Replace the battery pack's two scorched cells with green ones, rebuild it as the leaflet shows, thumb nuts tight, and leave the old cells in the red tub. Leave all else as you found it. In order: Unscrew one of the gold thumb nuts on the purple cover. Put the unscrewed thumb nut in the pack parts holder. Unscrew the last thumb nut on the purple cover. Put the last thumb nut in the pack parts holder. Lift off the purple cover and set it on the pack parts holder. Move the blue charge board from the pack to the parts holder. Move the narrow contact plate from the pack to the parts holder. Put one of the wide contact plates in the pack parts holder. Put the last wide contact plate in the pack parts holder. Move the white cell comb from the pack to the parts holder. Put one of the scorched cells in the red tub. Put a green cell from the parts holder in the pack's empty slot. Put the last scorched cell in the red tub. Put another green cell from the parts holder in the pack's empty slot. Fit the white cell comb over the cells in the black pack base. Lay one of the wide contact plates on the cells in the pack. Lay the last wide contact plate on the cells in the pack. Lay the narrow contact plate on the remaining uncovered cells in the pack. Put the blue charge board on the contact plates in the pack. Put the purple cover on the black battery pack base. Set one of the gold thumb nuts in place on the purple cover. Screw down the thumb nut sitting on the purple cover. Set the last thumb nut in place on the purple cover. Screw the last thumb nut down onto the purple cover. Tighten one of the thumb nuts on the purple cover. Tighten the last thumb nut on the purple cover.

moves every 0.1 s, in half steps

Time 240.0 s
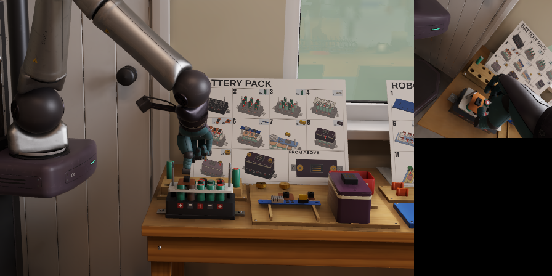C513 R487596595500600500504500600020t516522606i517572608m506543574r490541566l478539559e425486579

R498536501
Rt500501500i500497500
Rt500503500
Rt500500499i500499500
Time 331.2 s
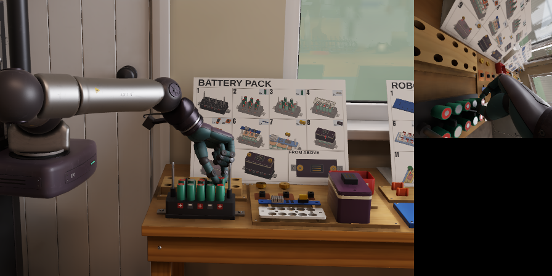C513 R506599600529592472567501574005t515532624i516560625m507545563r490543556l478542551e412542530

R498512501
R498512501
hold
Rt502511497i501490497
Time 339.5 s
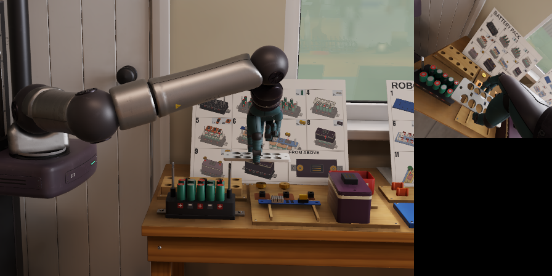C513 R525582588500600499504500600053t515513624i524581625m506581625r490542557l479540552e445552540

R374472528e405494453
R373480531r500501499l500501499e407500458
R382496527e414510464
R396514524
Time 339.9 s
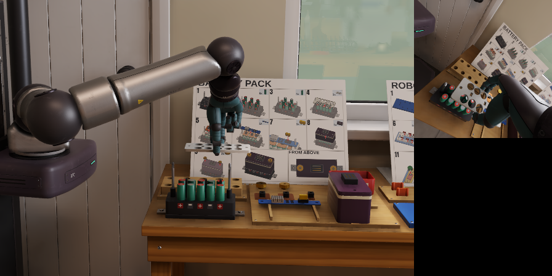C513 R501578593500600499504501600053t515513624i524581625m506581625r490543556l478542551e429551532

R431532515
R463540510
R487532505
hold
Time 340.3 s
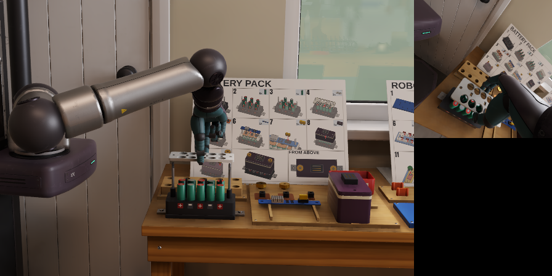C513 R495584595500600500504500600053t515513624i524581625m506581625r490543556l478542551e422555529

hold
R498500501
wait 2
R498500501
R498502501499500498500
R498506501497500499500
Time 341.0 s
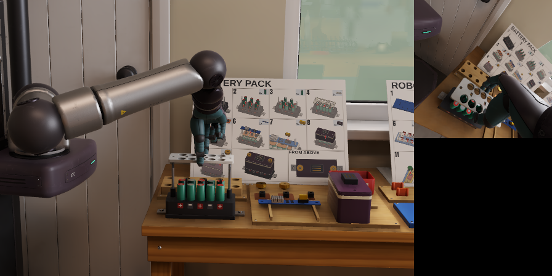C513 R495585595500600500504500600053t515513624i524581625m506581625r490543556l478542551e421555529

R498506501
R499506503
R499504503
R499504503
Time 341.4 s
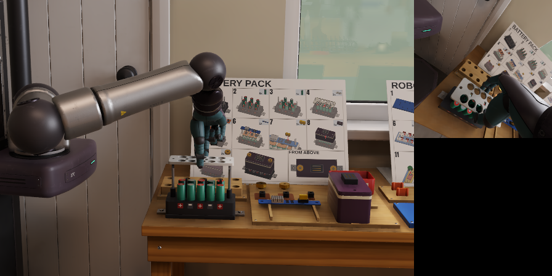C513 R495586595500600499504501600053t515513624i524581625m506581625r490543556l478542551e421555529

R498502501
R497502499
R497502499
R498504501
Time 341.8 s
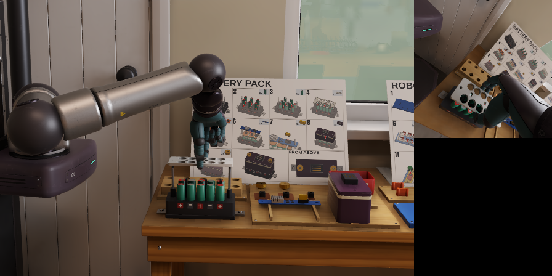C513 R495587595500600499504501600053t515513624i524581625m506581625r490543556l478542551e421555529

R499508503
R500512504
R498514505
R498512505
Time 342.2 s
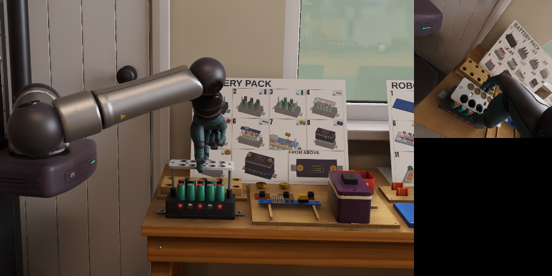C513 R495589595500600499504501600053t515512624i524581625m506581625r490543556l478542551e421556529

R498508501t501528495e500510500
R497504499e500510500
R499502496
R498500494
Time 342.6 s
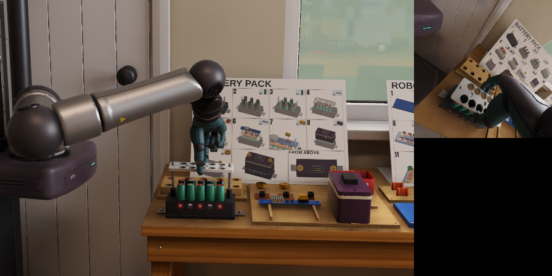C513 R495590595500600499504501600053t515513624i524581625m506581625r490543556l478542551e421558529

R499500498
R501500502
R502500506
R500500506
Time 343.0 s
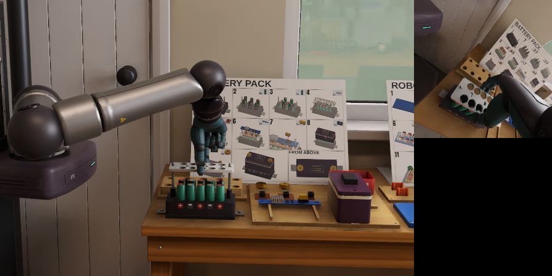C513 R495590595500600499504501600053t515513624i524581625m506581625r490543556l478542551e421558529

R499500503
R497500499
R497500497
R496500495
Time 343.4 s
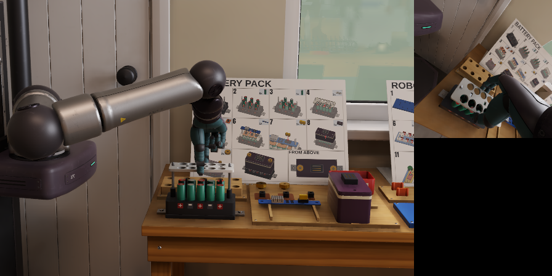C513 R495590595500600499504501600053t515513624i524581625m506581625r490543556l478542551e421557529

R496500500
R496500501
R496502506
hold
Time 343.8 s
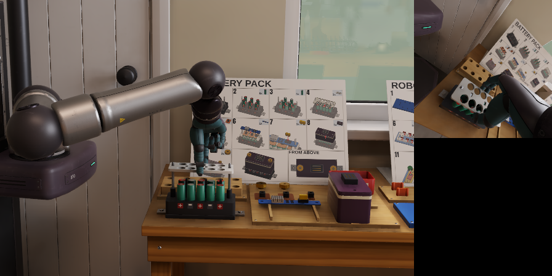C513 R494590595500600499504501600053t515513624i524581625m506581625r490543556l478542551e421558529

R499500503
R500500500
hold
R500502500
R498506501
R498510501
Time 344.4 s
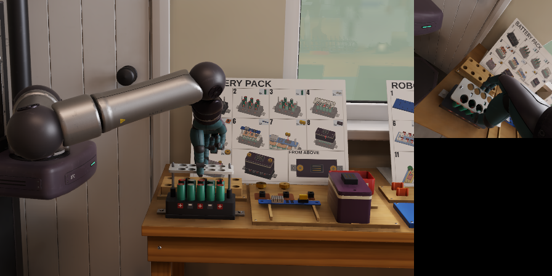C513 R495591595500600499504501600053t515513624i524581625m506581625r490543556l478542551e421558529

R498512501
R498514501
R498514501
R498514501
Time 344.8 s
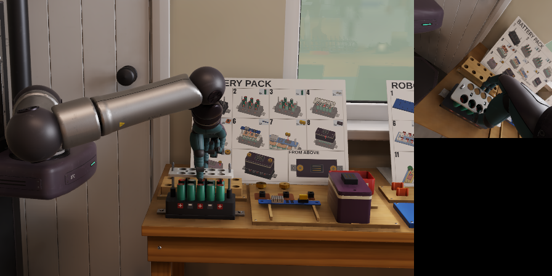C513 R495593595500600499504501600053t515513624i524581625m506581625r490543556l478542551e420559529

R498514501
R498514501
R498512501
R498512501e502516499
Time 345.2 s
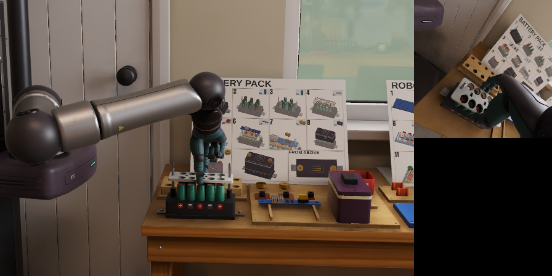C513 R494596595500600499504501600053t515513624i524581625m506581625r490543556l478542551e420560529

R498512501e500516500
R499514503
R498514501
R498512501
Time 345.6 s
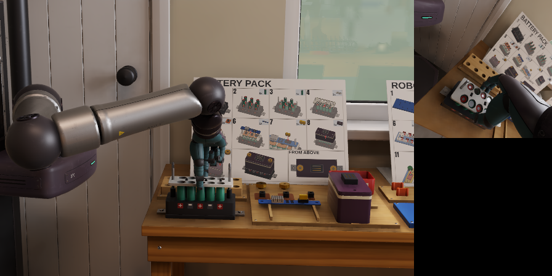C513 R495599595500600499504501600053t515513624i524581625m506581625r490543556l478542551e420562529

R498512501
R498514501
R498514501
R500510500
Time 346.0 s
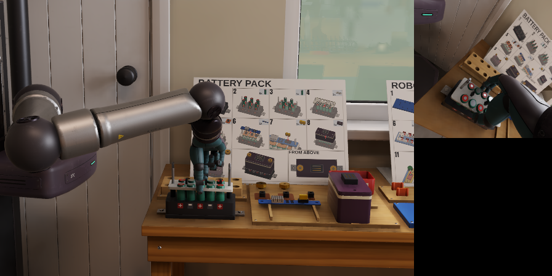C513 R494601595500600499504501600053t515513624i524581625m506581625r490543556l478542551e420563529

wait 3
R498500501t501518497i499491499m500491498
Rt500504500i500498500m500498500
Rt500498500i500502500m500501500
R498498501t500497500i500503500m500503500
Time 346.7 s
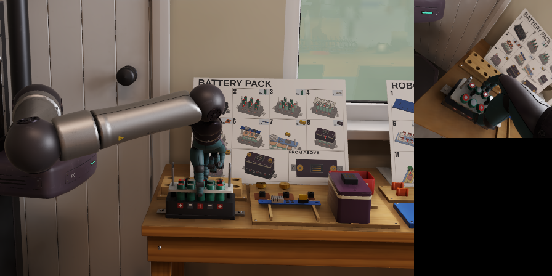C513 R495602595500600499504501600056t515511624i524582625m506582626r490543556l478542551e420564529

R498488501t500493500i500506500m500506500r500500501l500500501
R498478501t500491500i500509500m500510500r500498504l500499503
R499470503t500494500i500505500m500506500r500497505l501497504
R499472503t500498500m500502500r500499506l500499504
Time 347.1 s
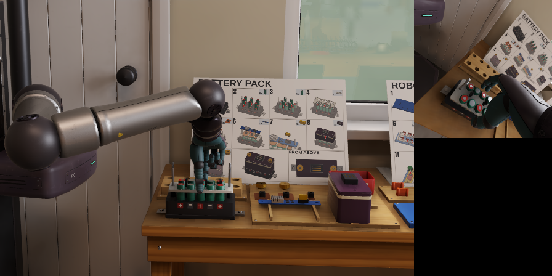C513 R495600595500600499504501600072t515504625i524590625m506590626r490541558l478541553e420562529

R499480503t500501500m500499500r500500504l500500502
Rr500500502l500500502
Rr500500502
Rr500500502l501500502
Rr500500502
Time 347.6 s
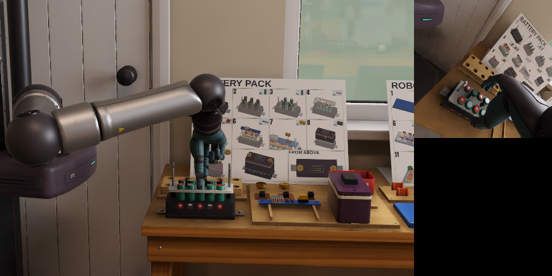C513 R495597595500600499504501600072t515504624i524590625m506590626r490541564l479540557e420560529

Rr500500502l500500502
Rt500498500i499502501m500494499
Rt500494500i496507500m499477491l500499501
Rt500488499i493512499m499458469
Rt500487499i493512498m500463456
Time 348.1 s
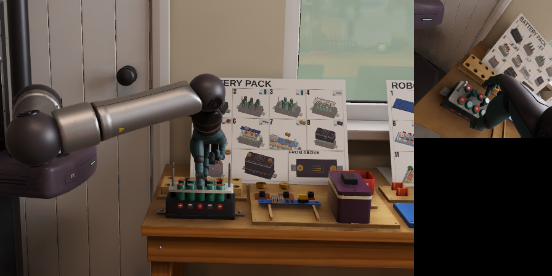C513 R495597595500600499504501600068t515497624i520598625m505563613r490540566l478539559e420560529

Rm501481462l501500501
Rm501495480
hold
Rt501499500
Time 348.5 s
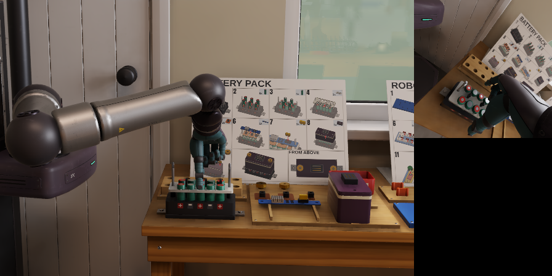C513 R495597595500600499504501600071t515488623i515606624m506543575r490541566l479539560e420560529

hold
R498496501t500510502i500495502
R503476503t500512502i500489502e507494502
R512454508t500514501i500485500e519480506
R533440526i500488496e546468515
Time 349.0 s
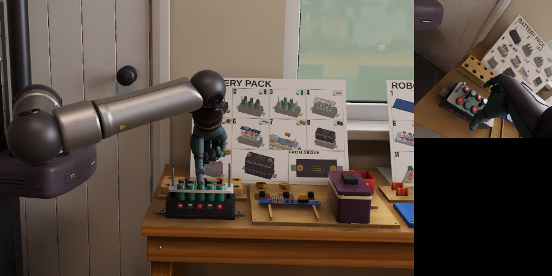C513 R495594595500600499504501600055t515498625i515593626m506543575r490541566l479539560e421559529

R557438543i500489489e571462524
R580446558i501488483e593466536
R591458564502502499500t500500497i501491487
R594482567t500505493i500498494
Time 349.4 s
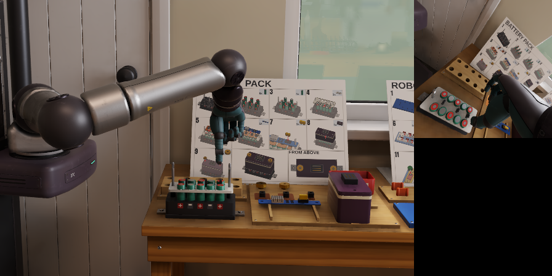C513 R507584604500600499504501600041t515504624i516577609m506543575r490541566l479539560e435553534

R595504569t501510485i500499499
R594528567t500510484
R592542563499502498500t500507493i500498499e589518560
R581560555t499503503i501494498m500500498r500500498l500501498
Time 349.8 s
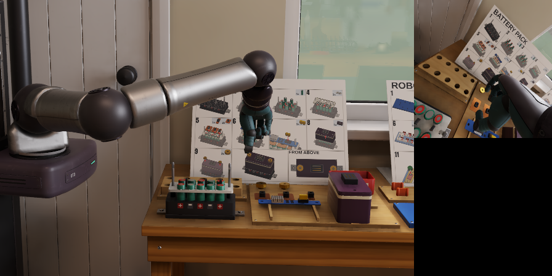C513 R524587615500600500505500600029t516516609i516576608m506543575r490541566l479539560e452552544

R562572545t500501498i500501500m500500499r500499500l500501500
R536584527t500503497i500497500r500500499l500500499
R516590513t500500495i499503501m500500501r500500501l500500501
R505580502t499500500i500498499m500501500r500501500e504546499
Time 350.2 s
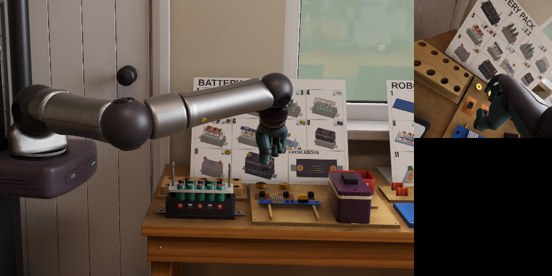C513 R533601621500600499505501600025t516519608i516574607m506543574r490540565l479539559e459558550

R500564500502500499500t500499498i499503500m500500501r500500501l500500501
R497538499i500502500
Rt501499499
hold
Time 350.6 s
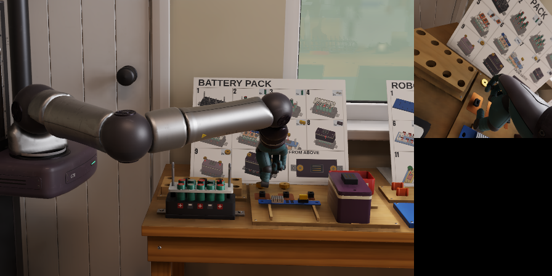C513 R533609621500600500505500600027t516518606i516576607m506543575r490540566l479539560e459564549

hold
R500516500t500505500i500495501
R499532498
R497542499i500495500
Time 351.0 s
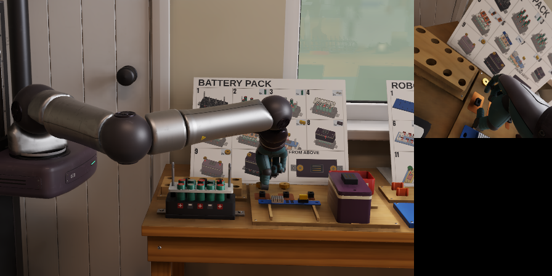C513 R533612621500600500505500600022t516521607i517572608m506543575r490540566l479539560e459565549

R497536499t501502500i501495500
R497522499
R498510501t500501500
Rt500503500
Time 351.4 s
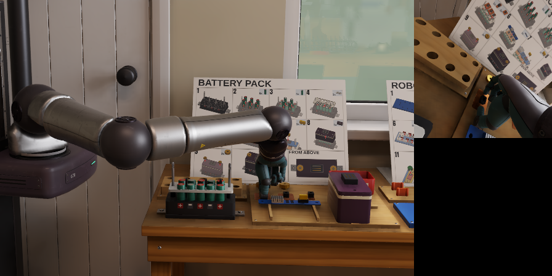C513 R533617621500600500505500600017t517523607i517568608m506543575r490540566l479539560e458567549

Rt500501499i500498499m500500499
Rt501505498i501494497m500500497r500500498l500500498
Rt500501500i500498500m500501500r500500499l500500499
Rt500503501i500497501m500500501r500500501l501500500
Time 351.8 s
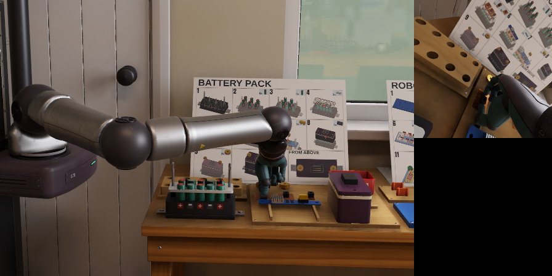C513 R533617621500600500505500600012t517527605i518564606m506543573r490540565l479539559e458567549

Rt500503501i500497502r500500501l500500501
Rt500504500i500495500l500500501
Rt501504500i501495500
Rt501504500i501495500
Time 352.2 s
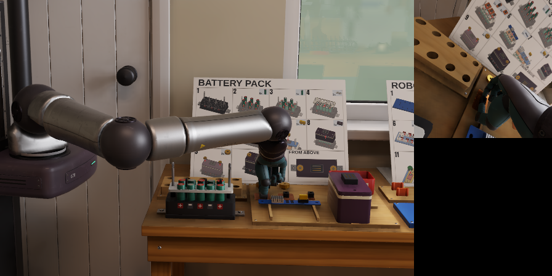C513 R533617621500600500505500600006t517530607i518560608m506543574r490540566l479539560e458567549

Rt500501499i500498499
Rt500504498i500496497m500500498r500500498l500500498
Rt500507496i501493495m500500497r500500497l501500497
Rt501507497m500500497r500500497
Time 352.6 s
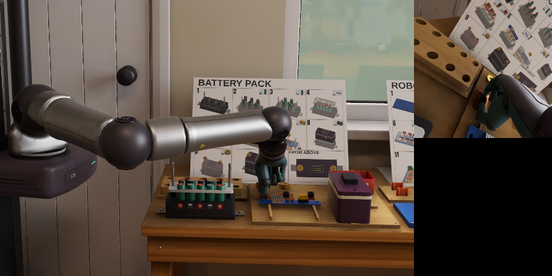C513 R533617621500600500505500600005t517531606i518560608m506543572r490540564l479539557e458567549

R497494499t501508497i502491496m500500497r500500497l501501497
R497476499m500500497r500500497e500496500
R492452497m500500497r500500497l500500498e499482498
R476430488m500500497r500500497l500500498e486472486
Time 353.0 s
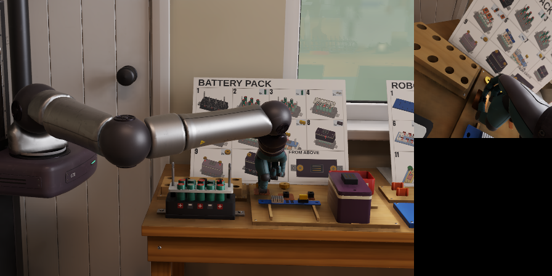C513 R532612621500600500505500600005t518532607i519560609m506543568r491540560l479540555e458566549

R457418476
R435416465t500507496m500500497r500501497l500501498
R422416457
R414418453500498500500e426466451
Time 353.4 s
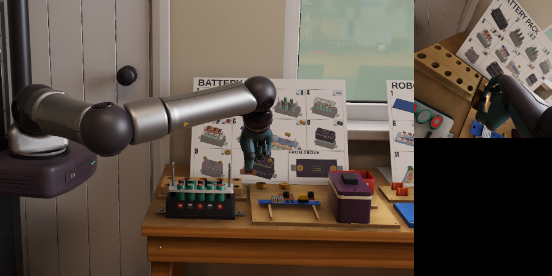C513 R521598614501600500505500600005t518532607i519560609m506543565r491541557l479541552e450559542

R411422452m500501498r499501499l500501499e425472455
R406434448e420478458
R400450446e409484457
R395472442m500501499r500502499l500500499e398500457
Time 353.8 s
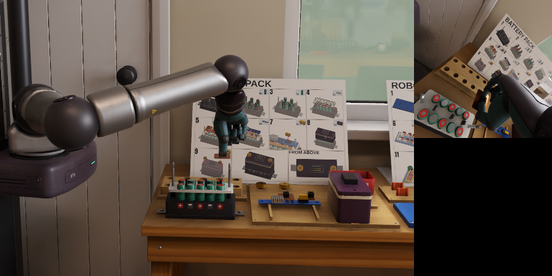C513 R505587605501600500505500600005t518532607i519560609m506544563r490542557l478542552e436554534

R393492442e393510461
R403516447e398522468
R417536455499498503500e412532476
R446548471
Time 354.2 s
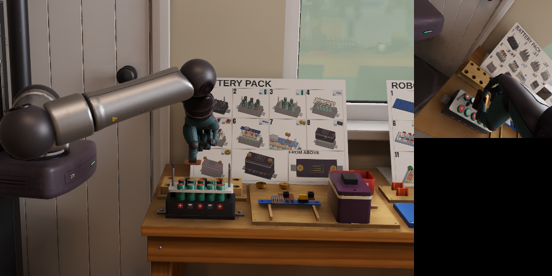C513 R491589597501600500504500600006t518532607i519560609m506545563r490543556l478542551e418557528

R472546487
R490532497
R498516501500500500500
R498504501
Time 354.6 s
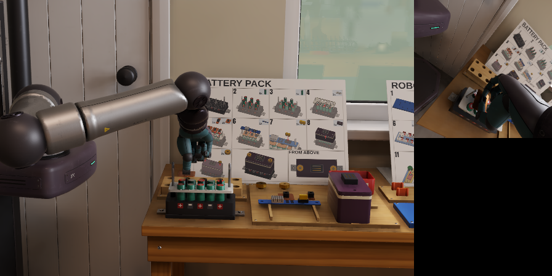C513 R487596595500600500504500600006t518532607i519560609m506545563r490543556l478542551e414561527

hold
hold
hold
R499502503504502500500
R499504503506504500500
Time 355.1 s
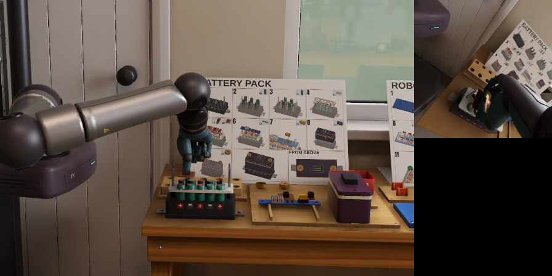C513 R487596595500600501504499600006t518532607i519560609m506545563r490543556l478542551e413561527

R498506501
R498506501
R498508501500502500500
R498510501
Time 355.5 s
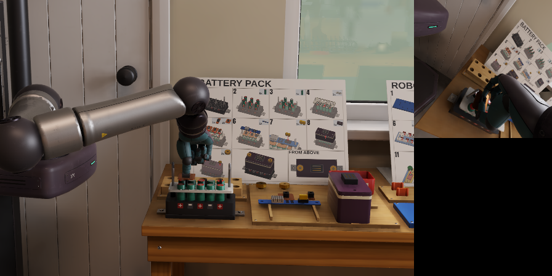C513 R487597595500600503506497600006t518532607i519560609m506545563r490543556l478542551e412563527

R498512501
R498512501
R499512503
R498512501
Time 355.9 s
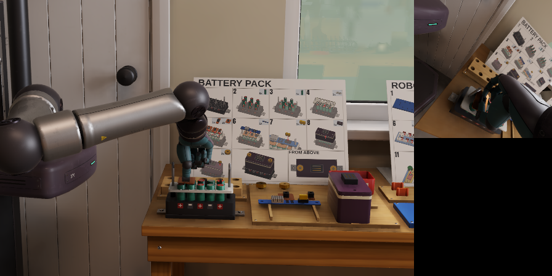C513 R487600595500600503506497600006t518532607i519560609m506545563r490543556l478542551e412564527

hold
hold
hold
Rt501505498i501493496
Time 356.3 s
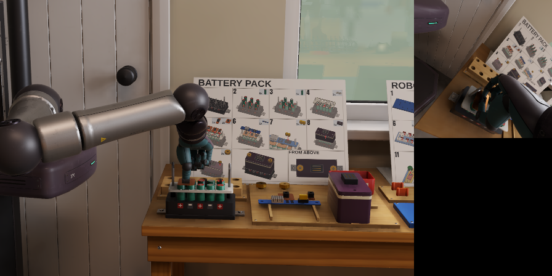C513 R487600595500600503506497600006t518532607i519560609m506545563r490543556l478542551e412564527

R498502501t500502499i500497499
R498500501t500499500i500501500
R498496501t500496500i500503500
R499476503t500494500i500505500e504496500
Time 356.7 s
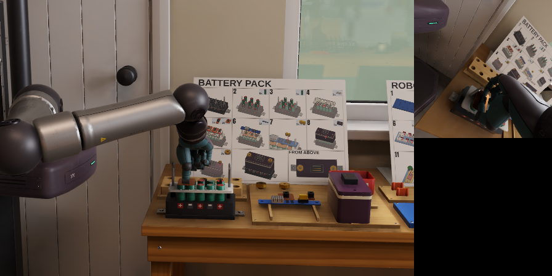C513 R487600595500600503506497600008t518530607i519562609m506545563r490543556l478542551e412564527

R501454504t498485500i498517498m500499505r500498504l500498504
R517436511501500497500t498489501i498514499m500498507r500499503l500499503
R539432517500500496500t499493500i498508499m500498507r500498506l501498506
R569446530499500492500m500500506r500499504l501499504
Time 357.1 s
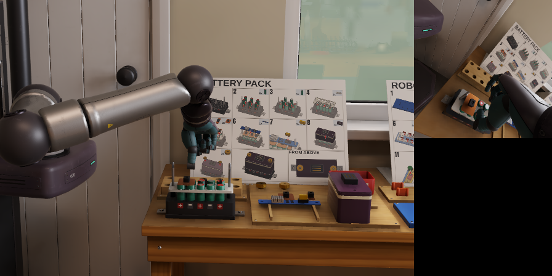C513 R491590597501600503506497600028t516517607i516577608m506543570r490541561l478539556e415560528

R593466542498500490500m500501505r500500504l500500503e590476524
R608484549498500488500r500500502l500500502e599482531
R611492550497500486500r500500502e599492535
R610506548497500486500r500500502
